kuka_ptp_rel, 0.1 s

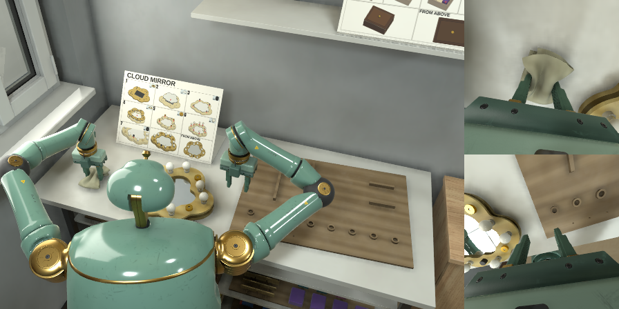R joints 130 62 -75 121 -123 145 32, 454 -275 142, 0 0 -100, -41 -91 0, 50. L joints 138 34 -122 79 -93 93 -6, 654 246 23, 0 0 -100, -25 -97 0, 40. Torso joints 103. Base. Camera -585 -162 1163, 76 -7 -65, -7 -100 2

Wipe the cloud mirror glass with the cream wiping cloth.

L: GRIP(70.4)
